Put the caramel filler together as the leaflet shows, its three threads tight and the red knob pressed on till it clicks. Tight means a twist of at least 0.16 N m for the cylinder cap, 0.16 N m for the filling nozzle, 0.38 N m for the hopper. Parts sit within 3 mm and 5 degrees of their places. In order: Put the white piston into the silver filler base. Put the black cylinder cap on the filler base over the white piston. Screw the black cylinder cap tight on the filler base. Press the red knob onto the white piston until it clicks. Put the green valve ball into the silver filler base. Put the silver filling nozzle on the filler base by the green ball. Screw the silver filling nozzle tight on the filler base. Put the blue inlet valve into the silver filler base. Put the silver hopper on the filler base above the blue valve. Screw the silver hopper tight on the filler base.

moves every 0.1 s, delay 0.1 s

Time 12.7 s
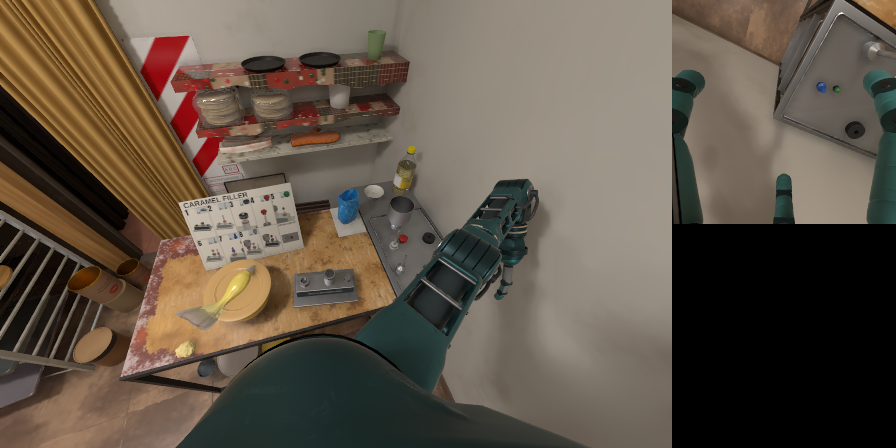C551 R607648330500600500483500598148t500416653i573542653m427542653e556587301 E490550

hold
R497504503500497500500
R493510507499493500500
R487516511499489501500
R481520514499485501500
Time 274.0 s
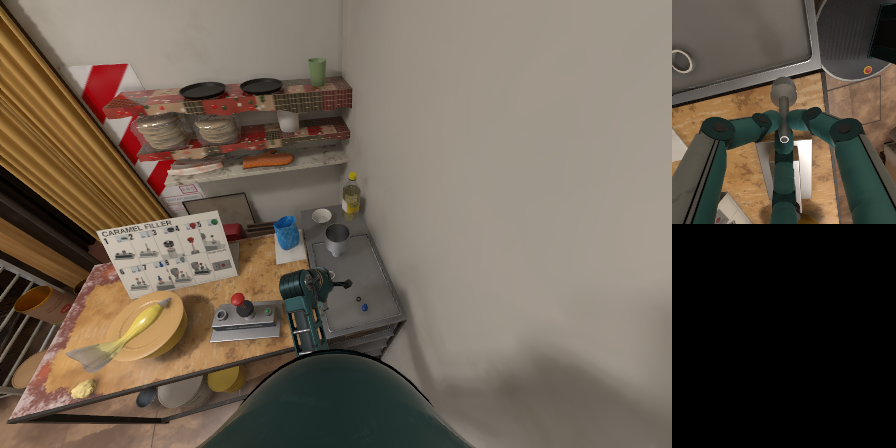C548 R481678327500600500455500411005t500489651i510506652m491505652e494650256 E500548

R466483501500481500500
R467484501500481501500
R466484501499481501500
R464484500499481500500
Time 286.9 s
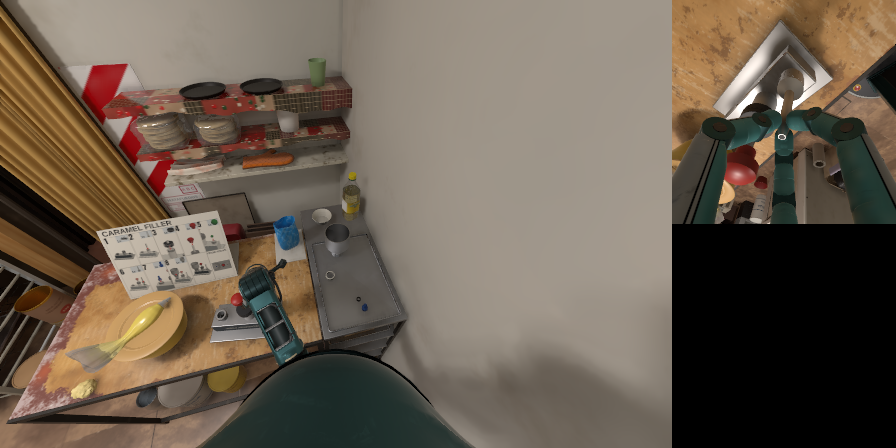C548 R438678327483599499530504405006t500489652i509505651m490506652e487648261 E500548

R500500499492543499500
R500500500491553499500
R500500500491555499500t500511494i488493493m515491491
R500500500490554499500t500513493i486492491m517489489
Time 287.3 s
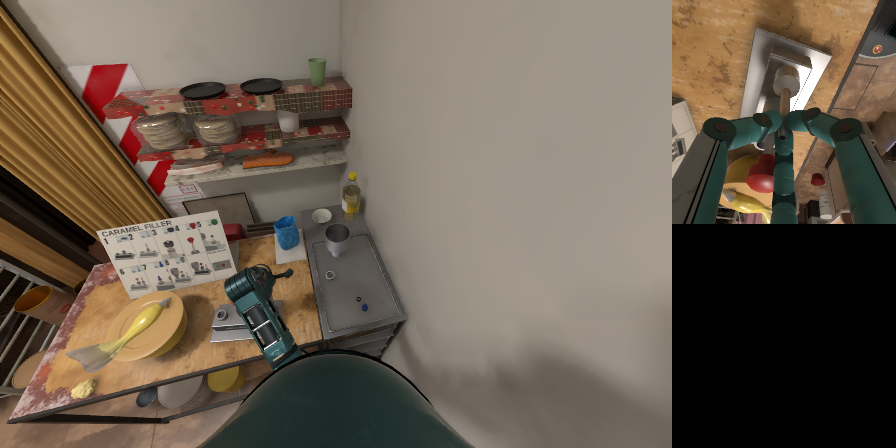C548 R438678327483598499468493406006t500489652i509505651m489506652e480645265 E500548

R500500500491550499500t500510495i488493493m514491492
R500500500495531499500t500503499i496498498m505497498
R500500500499506500500t500499500i501500500m499500500
R500500500503478500500t500498500m499501500
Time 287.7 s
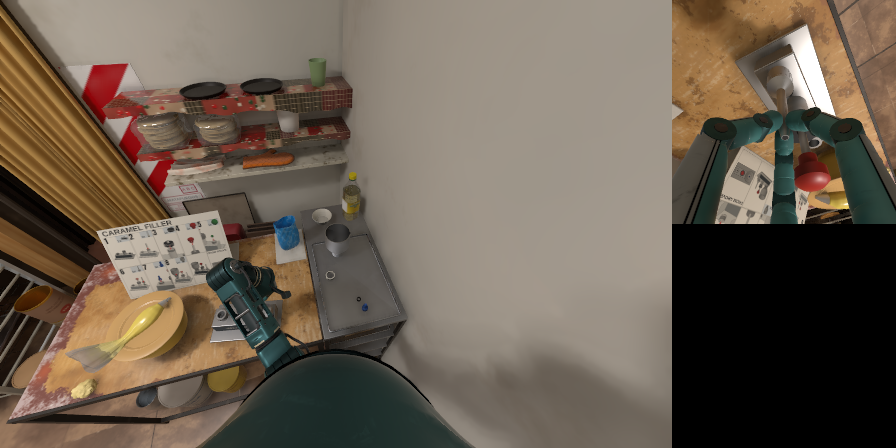C548 R438678327483599500422486439007t500489652i510506652m489506652e475643270 E500548

R501500500507457500500t500498500i501501499m498501499
R500500500509449501500t500497500i502501499m498501499
R500500500509447501500t500501500i499499500m504498499
R500500500509446501500t500508497i491495496m512493495
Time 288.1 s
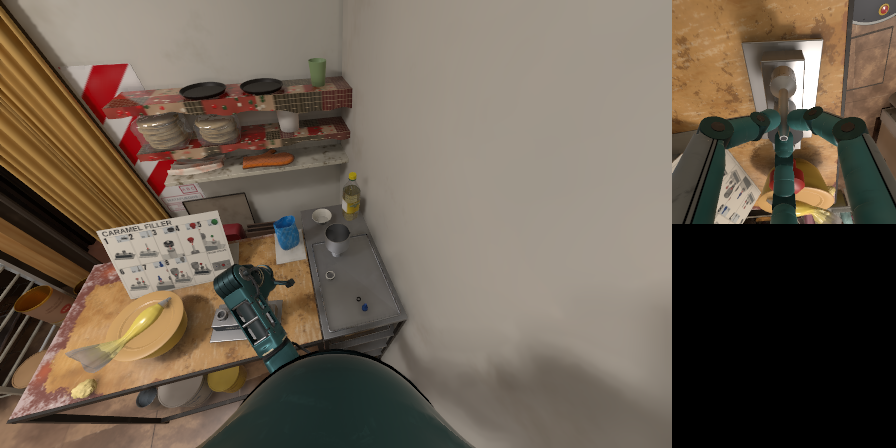C548 R438678327483599498472494404012t500486652i511507651m487508652e483646264 E500548

R500500501509451502500t500514493i483490491m518489490
R500500501506469502500t500515492i483490489m519489488
R500499500503488501500
Rt500511494i487493492m516491490
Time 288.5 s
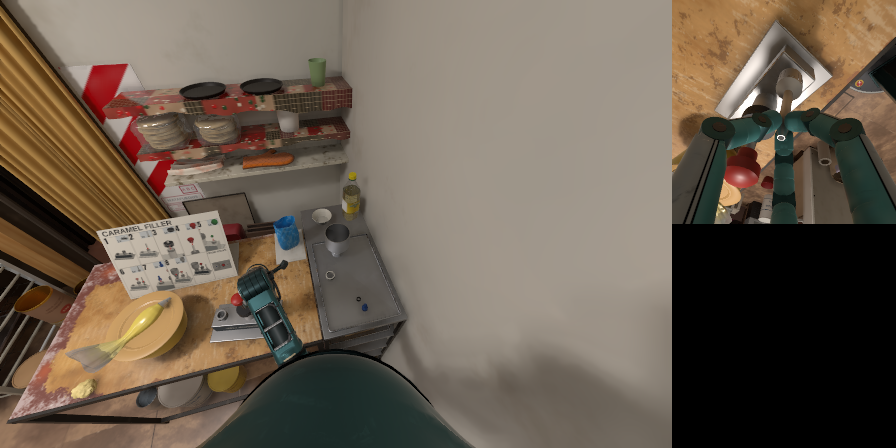C548 R438678327483599499529504404005t500489651i508505650m490506652e487648261 E500548

R499499500t500509495i490494494m513492492
hold
hold
R499499499496522500500m513492492
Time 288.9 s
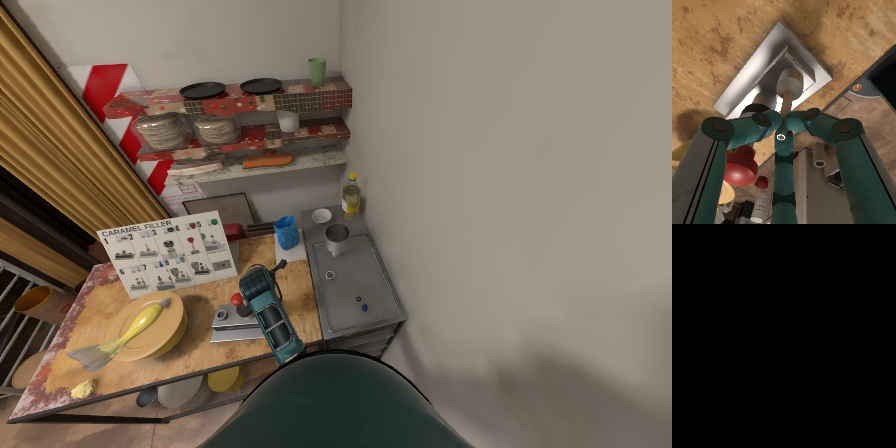C548 R438678327483599499530504405006t500488651i509505650m490506652e487648261 E500548

R499499499492545500500
R498500499491553499500t500511495
R498500499491554499500t500512494i487493492m515491490
R499500500490555499500t500513493i485491491m517490489
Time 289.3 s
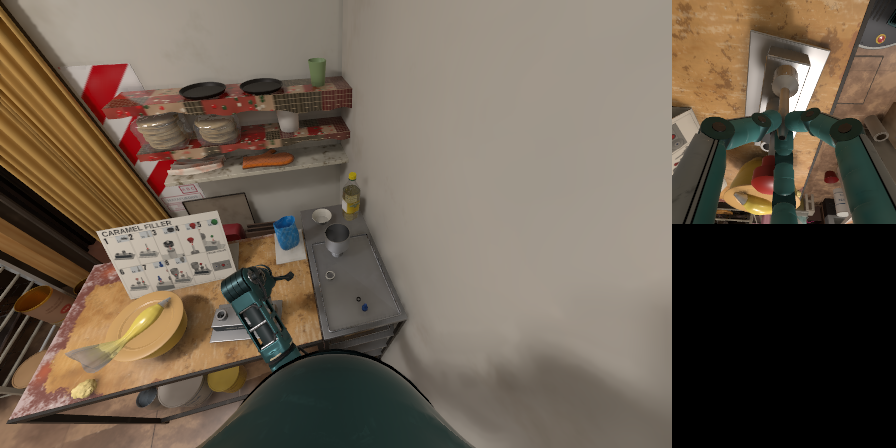C548 R438678327482598499459492409006t500488652i509505650m490506652e480646265 E500548

R499500500491551499500t500511494i488493492m514492491
R499499500494532499500t500504499i496498498m505497498
R499500501498507499500t500499500i501500500m499500500
R500500501503479500500t500498500i501501500m499501500
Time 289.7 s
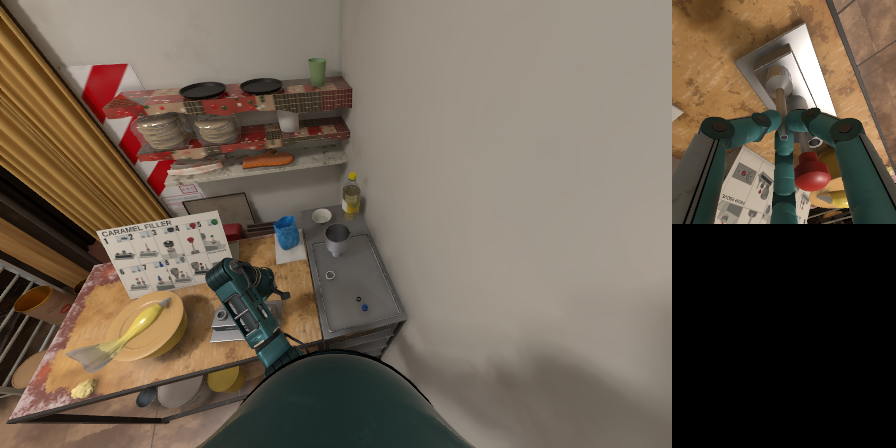C548 R438678327483599499423486438007t500488652i510506651m489506652e475642270 E500548

R500500500507458501500t500498500i501501500m498501500
R500500499509449501500t500498500i501500499m498501500
R501500499509447501500i502501501m501499501
R501500500509447501500m503498500
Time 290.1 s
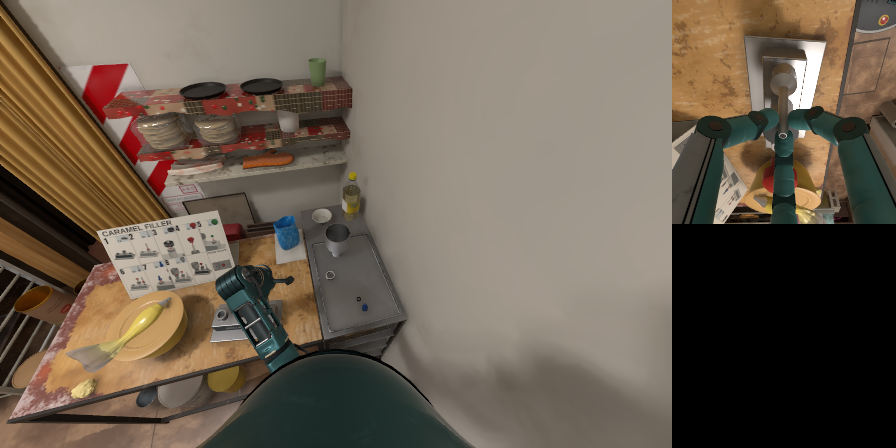C548 R438678327483598498482495402012t500485652i512507651m488507652e483646264 E500548

R501500500509451501500i502501501m504498500
R500500500507469501500t500499501m505497500
R500500501503489501500t500500501i499500500m501499499
R501501500500498500500t500506498i492495496m508495495
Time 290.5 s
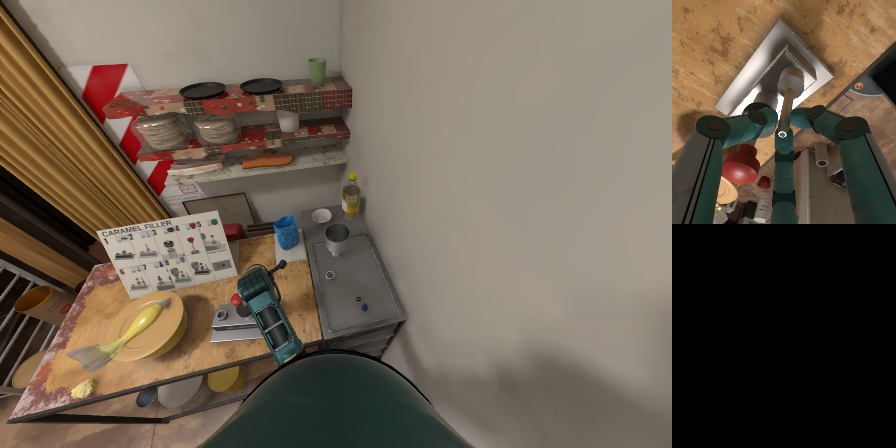C548 R438677327483598499530505405011t500484653i513507652m490506653e487648261 E500548

R501501500499503500500t500512493i484491491m515491489
R501501500496522500500t500515492i481489488m519489486
R500501500492543499500t500508496i489493494m513493492
R500501500491553499500
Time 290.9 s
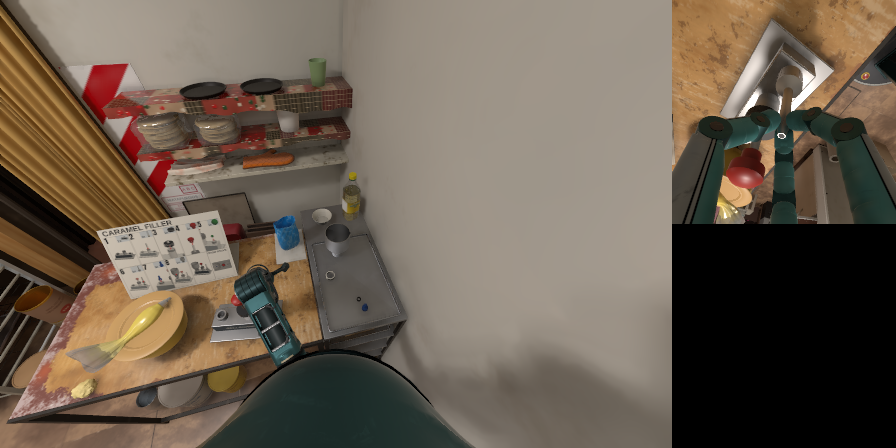C548 R438678327483598499498498400005t500488651i510506651m492505651e484647262 E500548

R500501500491554499500t500508496i489494493m514492491
R501501500490554499500t500510495i486492492m516491490
R501500500491550499500t500508496i489494493m513493492
R502500500494531499500t500503499i496498498m504497498
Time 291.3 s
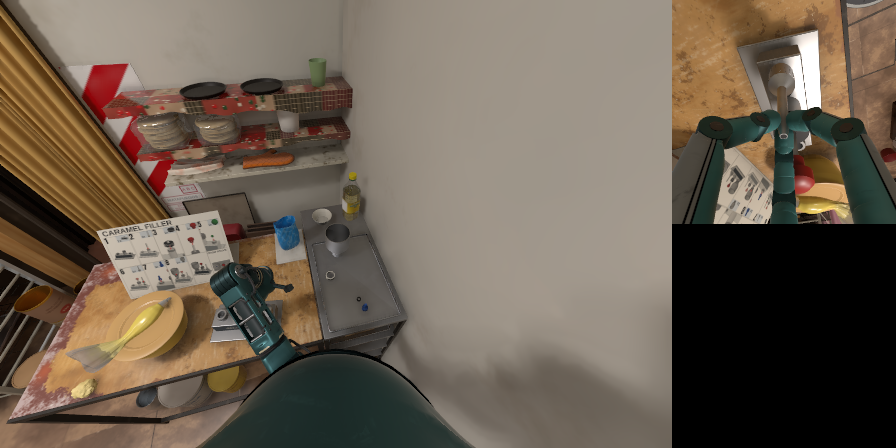C548 R438678327482598500427487433006t500488651i510506651m492505652e476643269 E500548

R502500499498506499500t500499500i501500500m499500500
R501500499503478500500t500498500i501501500m499501500
R501500499507457501500t500497500i501501500m499501499
R501500499509448501500
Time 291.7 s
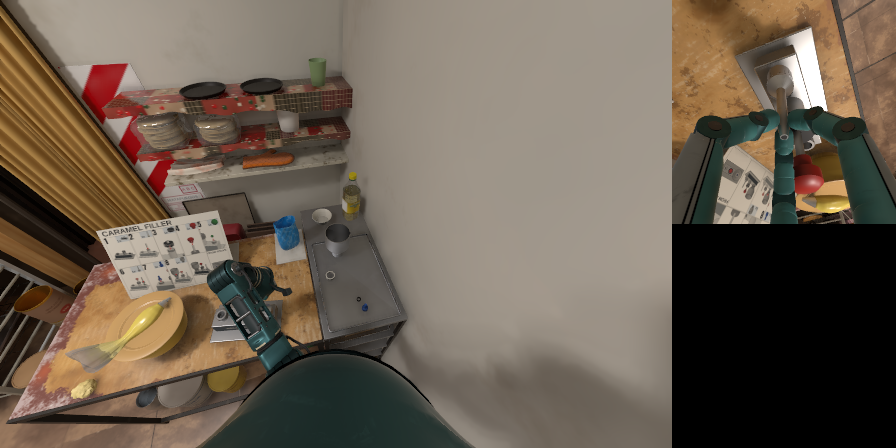C548 R438678327483599498453490412011t500485651i511507651m489507652e478644267 E500548

R500499500510446501500t500497501i500500501m500500501
R500499501510445502500i498499501m499500500
R500499501510449502500t500498501
R500498501507468502500i497498501
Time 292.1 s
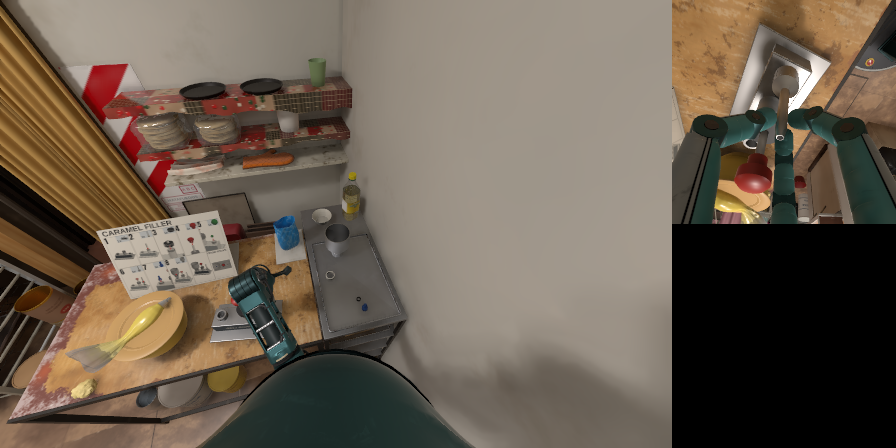C548 R438678327484599498519501402012t500483652i511506652m488507652e486648261 E500548

R499498501503488501500i496498500
R499499501501497501500i498499500
R499500501500503501500t500505498i493496495m507496497
R499500500496522500500t500511495i485491490m514492492
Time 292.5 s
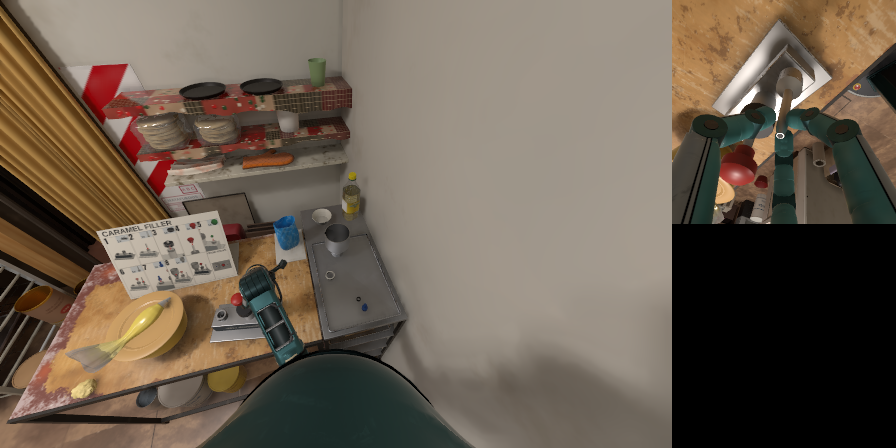C548 R438678327483598499528504404011t500483652i510505653m489507652e487648261 E500548

R499500500492542499500t500515492i480488485m519489487
R499500501491552499500i482489487m517490489
R499500501491555499500t500512494
R500499501491556499500i483490488
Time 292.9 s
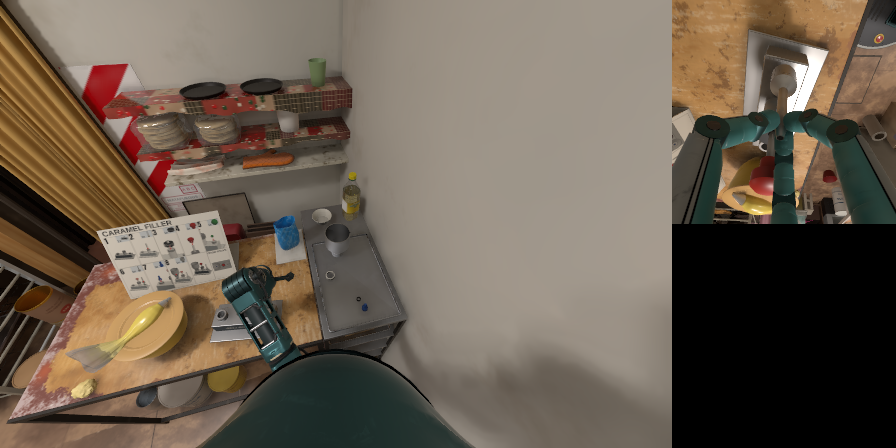C548 R438678327482598498459491409005t500487650i507504651m491505651e481646265 E500548

R500499502492551499500t500508496i487492491m513493492
R500499502495531499500t500503499i495497498m505497498
R501499501498511499500t500499500i501500500m499500500
Rt500498500
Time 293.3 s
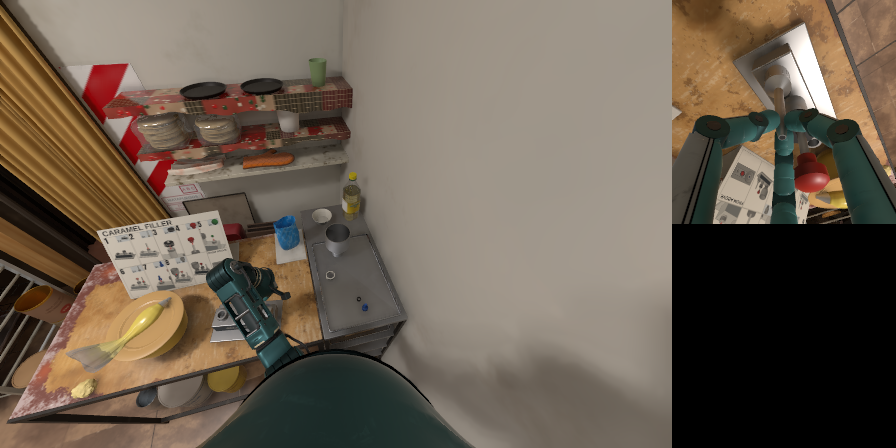C548 R438678327482598499422486440007t500486650i509505652m490506652e475643270 E500548

Ri500500499m500500499
hold
R500500501t500501500
R500500501501496500500t500502500
R499500500504478500500t500503500
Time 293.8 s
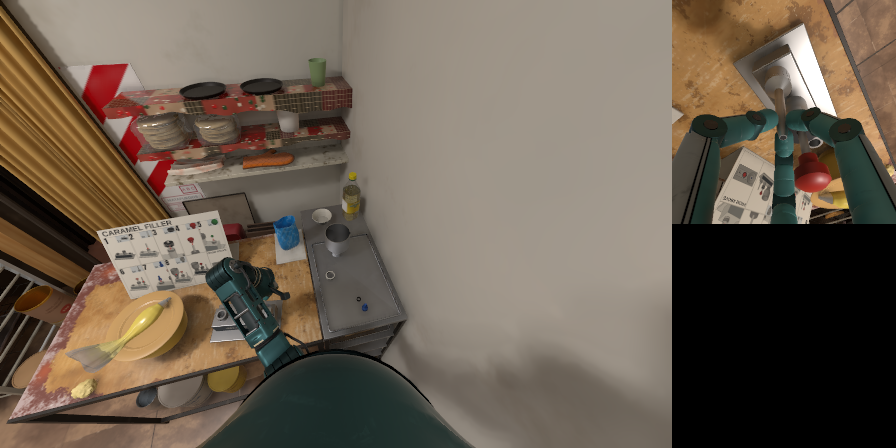C548 R438678327483598499422486439010t500485650i510506652m489507651e475642270 E500548

R499500500507458501500i498499499
R499500500509449501500
R500500500510447501500t500496502i501500500m500500502
R500500501509447501500m501499502
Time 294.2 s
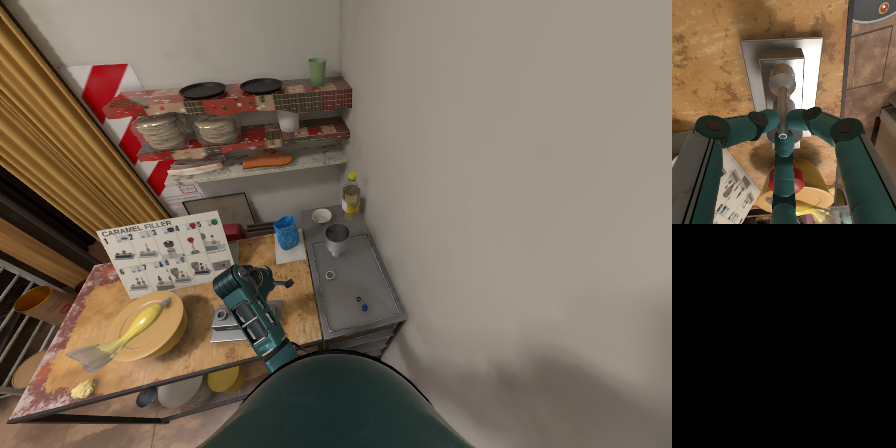C548 R437678327483599499472494404009t500486651i510506652m489506651e482646264 E500548

R500501501509451501500m502499501
R500501501506469501500m504497500
R500500501503489501500m505497500
R500500500501498501500t500503499i496498498m504498498
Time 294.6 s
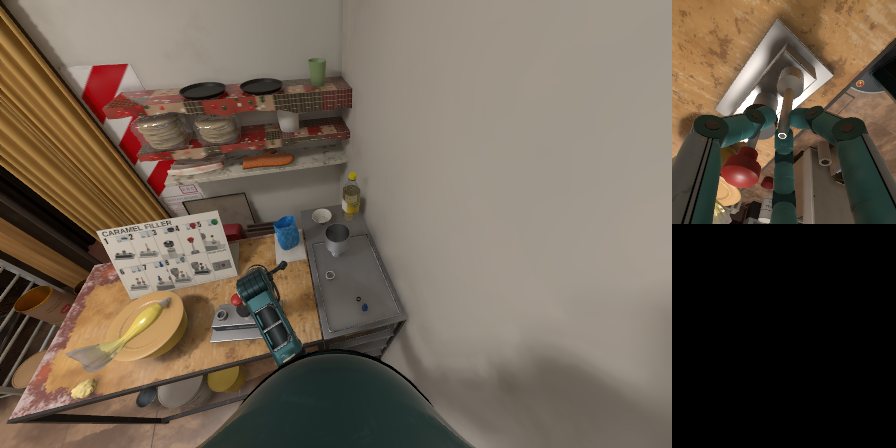C548 R437678327483599499530504405012t500482653i512507653m491505653e487648261 E500548

R500501500499503500500t500510496i488493494m511494493
R501501501495522499500t500515493i481489488m517490487
R501500501492543499500t500514493i480488487m519489486
R500500501491553499500t500512493
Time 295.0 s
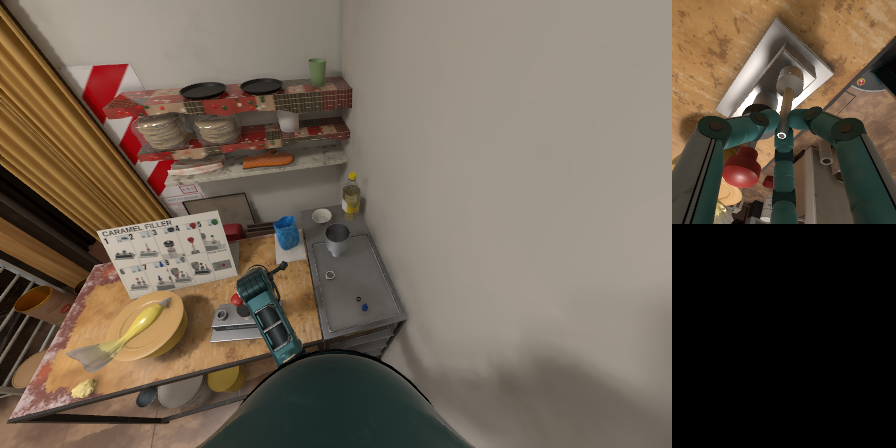C548 R438678327483598498508500400005t500487651i510506652m492504652e484647262 E500548

R501499500491554499500
R501499500491554499500t500511494
R501499500491550499500t500508496i486492491m514492490
R501499499494531499500t500503499i495497497m505497497
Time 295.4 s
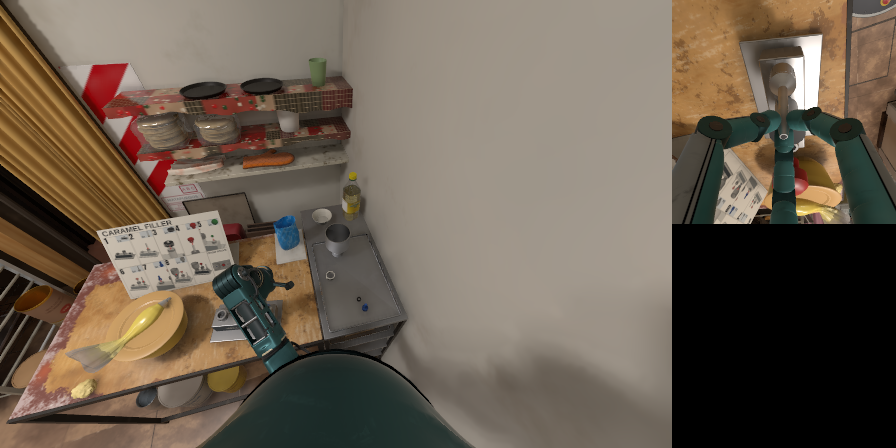C548 R438678327482598499427486433005t500488650i510506652m492504652e476643269 E500548

R501498499498507499500t500499500i501500500m499500500
R501498499503478500500t500498500
R501499499507457501500t500498500i501501500m499501500
R501499499509448501500
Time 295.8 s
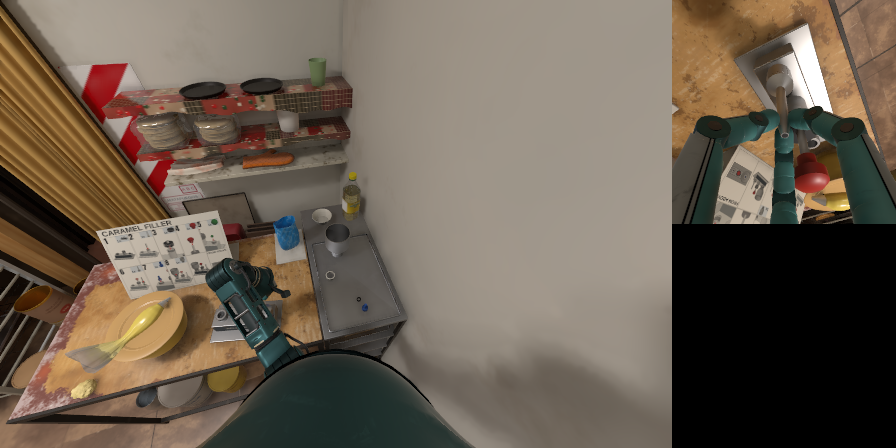C548 R438678327483599498437488423009t500486651i512507652m490505653e478644267 E500548

R500500500510446501500t500499502m501500500
R500500501510446501500t500502502
R500500501510450502500
R499500501507468502500t500505500
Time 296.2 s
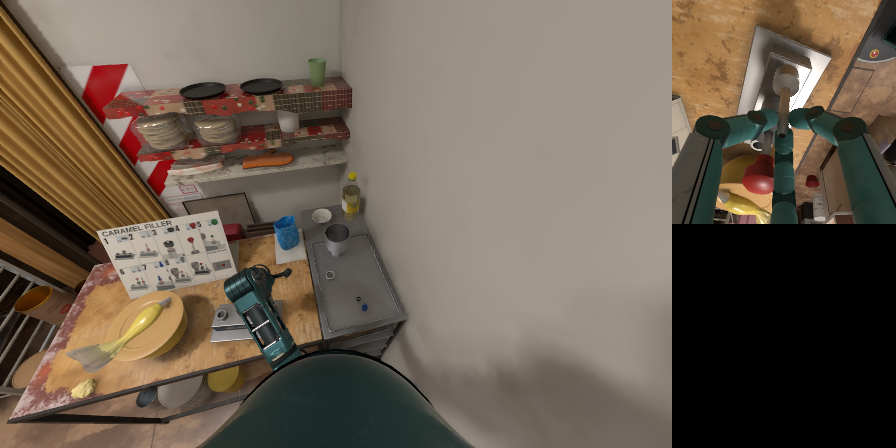C548 R438678327484599498519502402010t500486653i512507652m490506653e486648261 E500548

R499500500503488501500t500506499
R500500500501497501500t500504499
R500500500499503501500t500506497i492496496m509495495
R500500500496522500500t500511493i485491491m516491489
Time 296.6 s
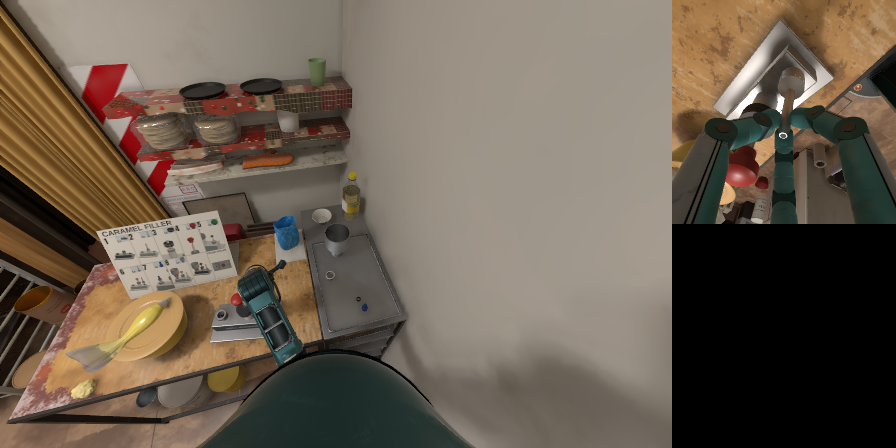C548 R437678327483598499530504405009t500488653i513507652m490506653e487648261 E500548

R500500500492542499500t500516490i480488487m522488485
R500500500491552499500t500513492i484491490m518490488
R500499500491555499500t500511494i487492492m515492491
R500499499491554499500t500512493i484491490m517491489
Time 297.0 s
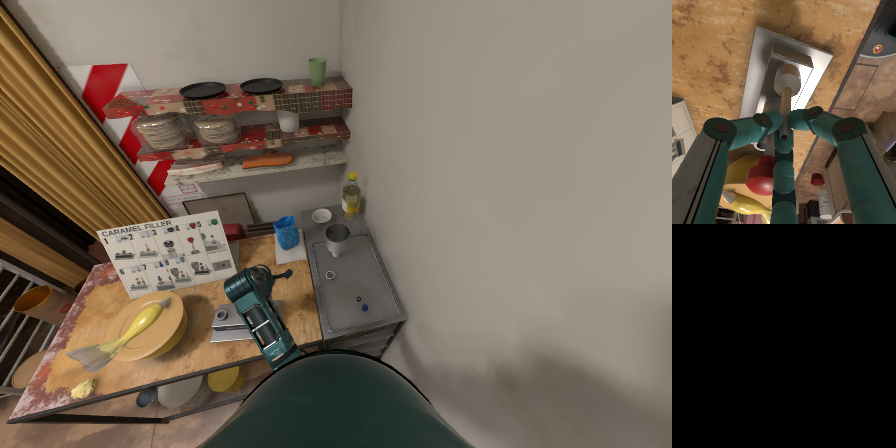C548 R438678327483598499468493406005t500489652i511506651m492505652e480645265 E500548

R500499499491550499500t500510495i487493493m514492492
R500498499494531499500t500503499i496497498m505497498
R500498499498506500500t500499500i501500500m499500500
R500498498503478501500t500499500
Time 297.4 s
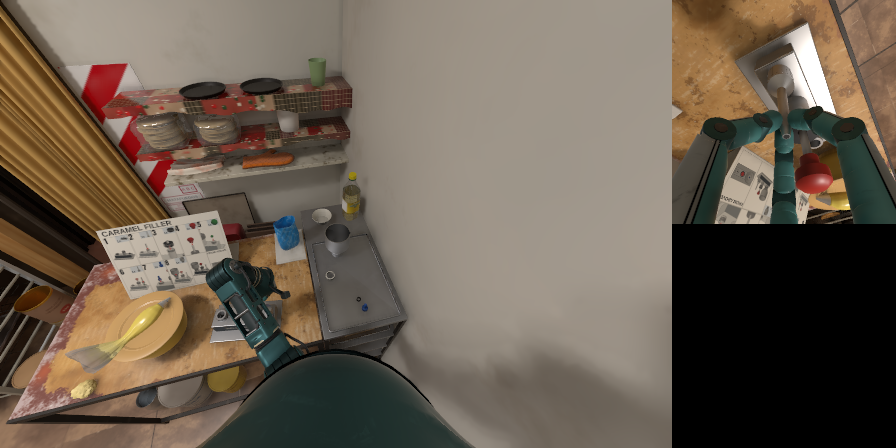C548 R438678327483599499422486440007t500488652i512507652m491505653e475642270 E500548

R500499498507457501500t500499499i501501499m498501499
R501499499509448501500t500498499i502501499m498501499
R501500499510447501500t500501500i499499501m501500500
R500500499510446501500t500499500m499500500
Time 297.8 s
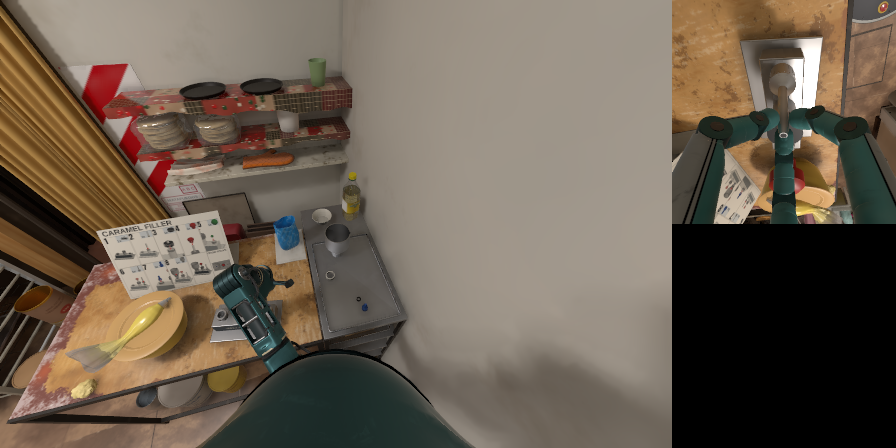C548 R438678327483599498481495402012t500485652i513508651m489506652e482646264 E500548

R499500500510450501500
R499500501507469502500i496498500
R500499501503488501500i498499500
Rt500505498i492495496m507496497
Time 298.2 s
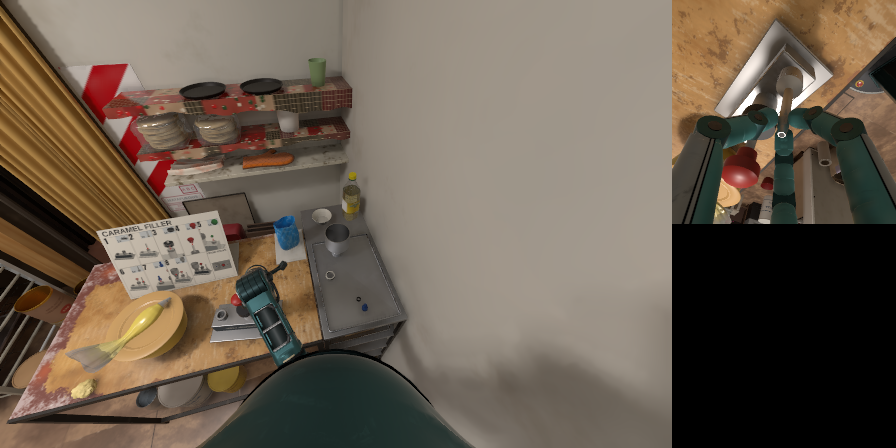C548 R438678327483599499529504404011t500485652i512507653m489507652e487648261 E500548

R499500501500499501500t500511495i485491490m514492492
R499501501t500513494i483490488m516491490
Rt500510495i485491490m512493492
Rt500511494i484491489m514492491
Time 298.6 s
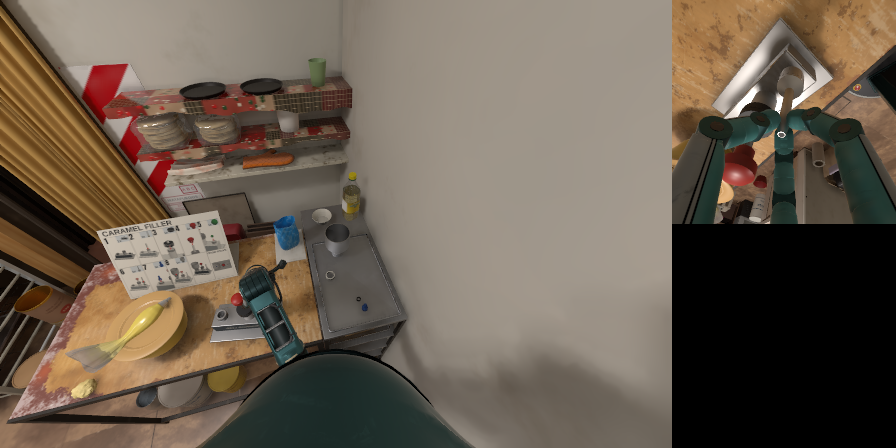C548 R438678327483598499531504405006t500488651i510506652m492505651e487648261 E500548

Rt500512494i482490488m516491490
R500500501499504500500t500513493i481489487m517491489
R500500501496523500500
R500501501492543499500t500510494i484491489m514492491
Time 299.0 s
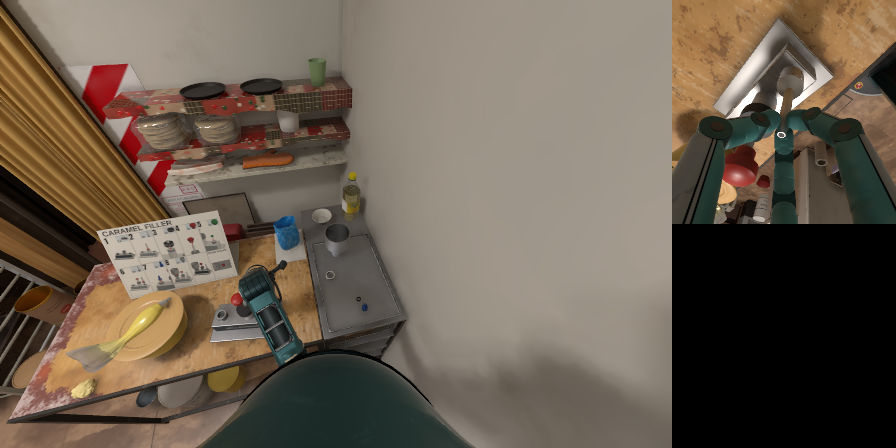C548 R438678327482598499517502401005t500488651i510506652m492505651e486648261 E500548

R500501501491552499500t500509496i486492491m512494493
R500500501491554499500t500510495i484491490m514492491
R500500501490555499500t500512494i482490488m516491489
R500500501491551499500t500510495i486492491m513493492
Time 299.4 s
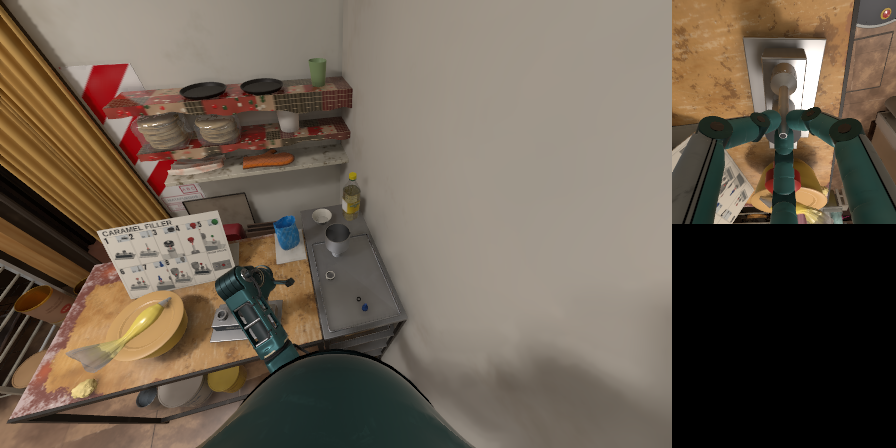C548 R438678327482598499441488420005t500488651i510506652m492505651e478644268 E500548

R501500500494531499500t500503499i495497498m505498498
R501500500498506499500t500499500i501500500m499500500
R501500500503478500500t500498500m499501500
R500500500507457501500t500497500i501501499m499501499
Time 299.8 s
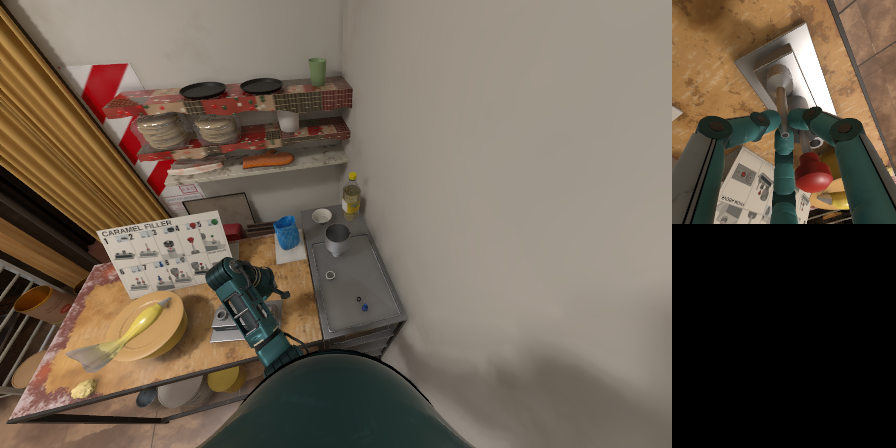C548 R438678327483599499431487429009t500487651i512507653m490506652e476643269 E500548

R500500500509448501500
R500500500510447501500t500500502m498501501
R500500500510447501500t500502501m497501501
R500499500509451502500t500503501i501500500
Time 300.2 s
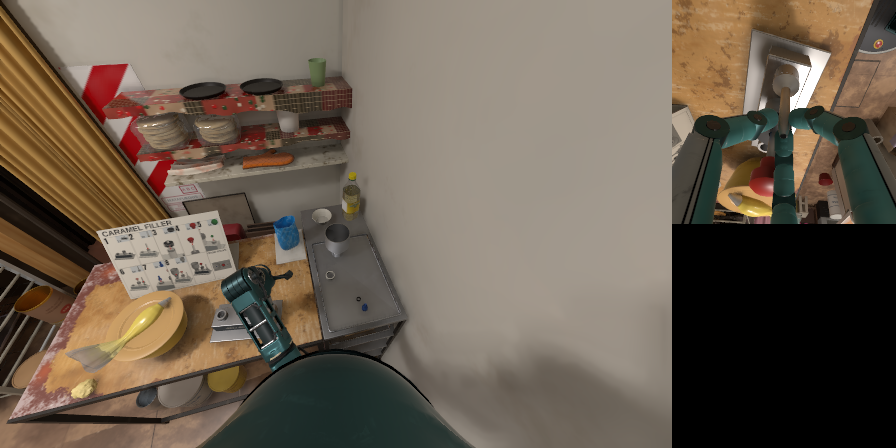C548 R438678327484599498511500401012t500486652i512507652m488507652e484647262 E500548

R500499501506469502500t500505501
R500500501503488501500t500504500
Rt500505500
R500500499499503500500t500504497i496498498m504498498
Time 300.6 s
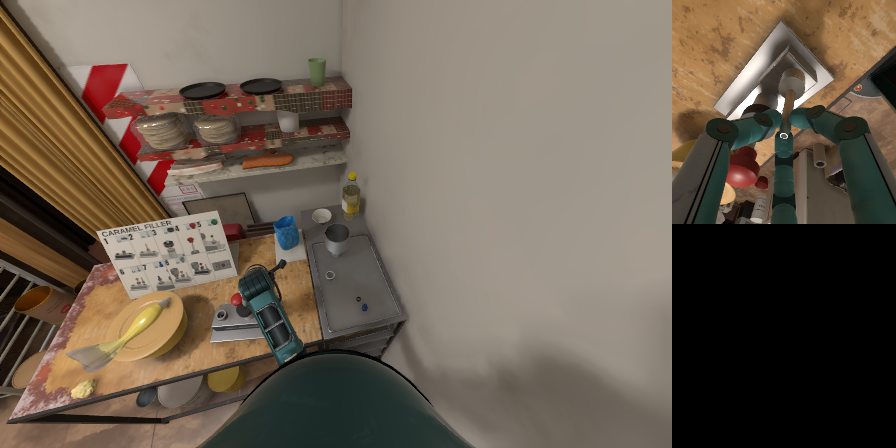C548 R438678327483599499530505405011t500489653i513508652m487508652e487648261 E500548

R501500499495523500500t500509495i488493494m512493494
R501501499492543500500t500515491i482489489m518490489
R500500499491553499500t500516491i483490489
R500500498491554499500
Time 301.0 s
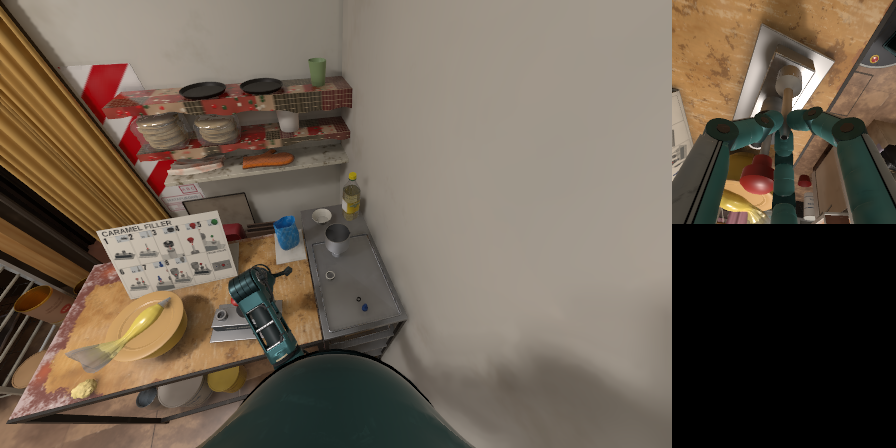C548 R438678327482598499478495403005t500490652i510506651m490506651e483646263 E500548

R499500498490555499500
R499500498491551499500t500511494i488493493m512493493
R499500498494531499500t500504498i496497498m504497498
R499500498498507499500t500499500i501500500m499500500
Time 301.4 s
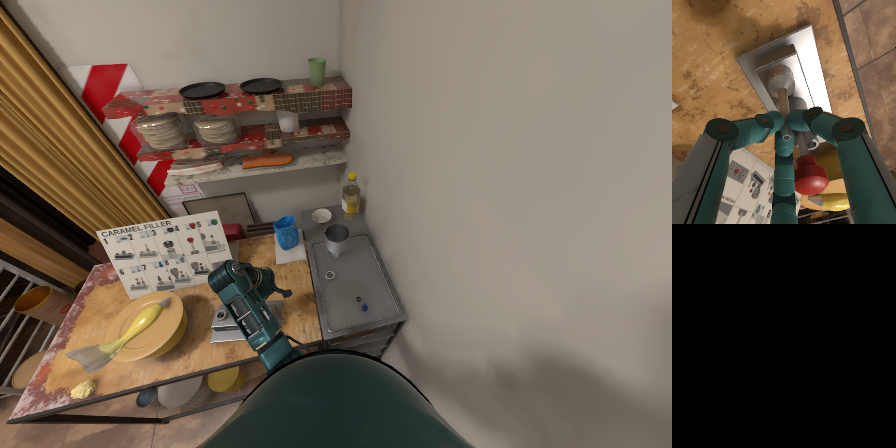C548 R438678327482598500422486439007t500490652i511506651m489506651e475643270 E500548

R498500498503479500500t500499500m499501500
R498500498507457500500t500498500i501501500m498501500
R499500499509448500500t500498500i502501500m498501500
R499500500509447501500t500501500i500500501m500500502
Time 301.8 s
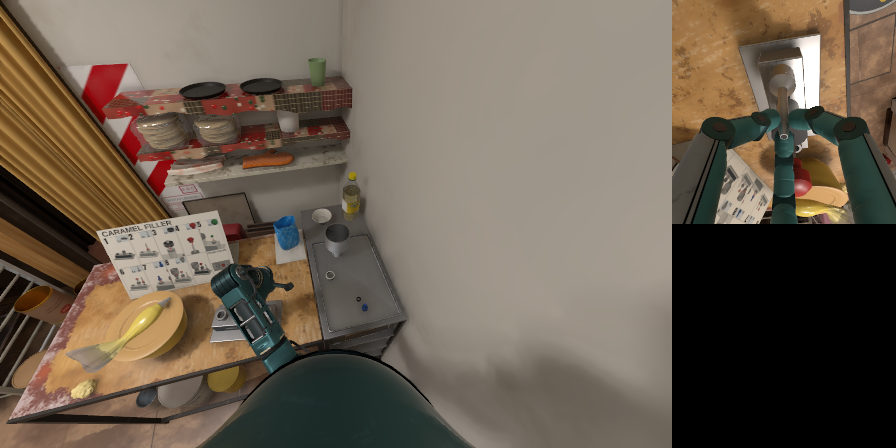C548 R438678327483599499462492408011t500486653i512507651m488507651e480646265 E500548

R499500500509446501500t500501500i498499501m502499502
R500500500509450501500t500501500
R500500501506469502500i496498500m505497500
R500500501503489502500i501500500m505497500
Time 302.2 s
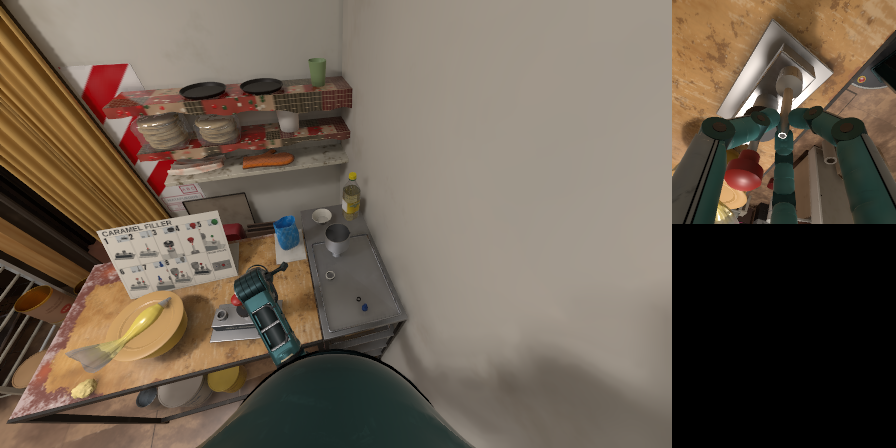C548 R437679327483599499529504404009t500487653i512507653m490506653e487648261 E500548

R500500500501498501500m506497499
R500500500500503500500t500506497i492495495m507496495
R501500501496522499500t500511494i486492492m512493491
R501501501492543499500t500513494i483490491m514492490
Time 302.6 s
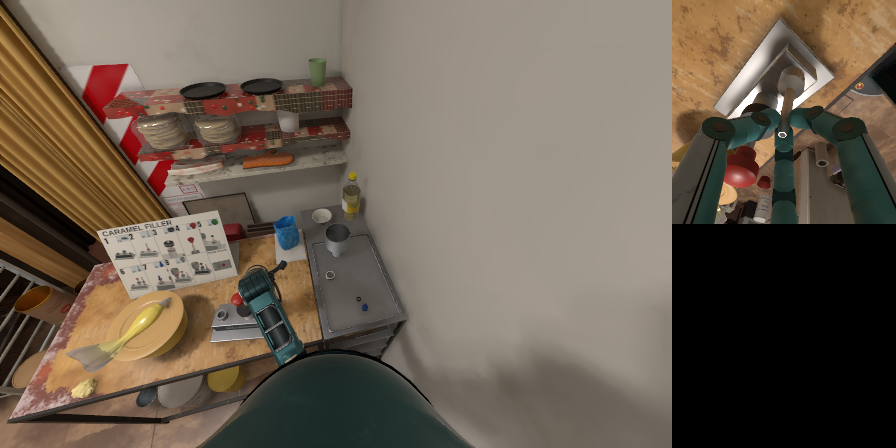C548 R438679327483599499517502401006t500488652i511506652m491505653e486648261 E500548

R501500501491553500500t500512494i484491491m515491490
R501500500491554499500
R500500500490554499500t500513493i483490489m517490488
R500500501491550499500t500511495i486492492m514492491
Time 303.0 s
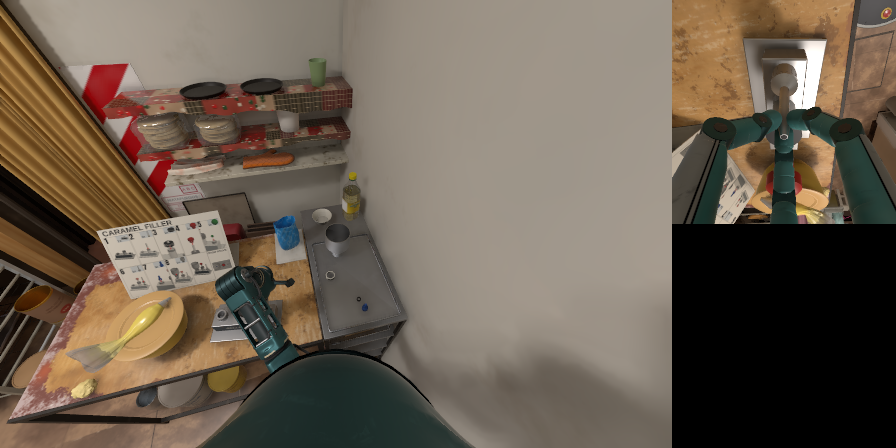C548 R438679327482598499441489420005t500489652i510506652m492505652e478644267 E500548

R501500500494531499500t500503499i495497498m505497498
R500500500t500499500i501500500m499500500
R500500500t500498500m499501500
Rt500498500i501501499m498501499
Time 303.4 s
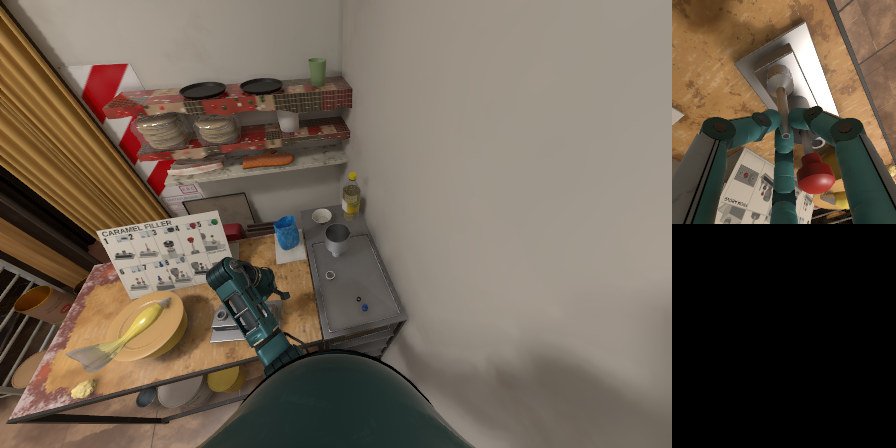C548 R438679328483599499421486440009t500487652i512507653m490506653e475642271 E500548

Rt500498499i501501499m498501499
Rt500496500i503502500m497502500
Rt500497500
R500500500501496500500m497502500
R500500499504478500500
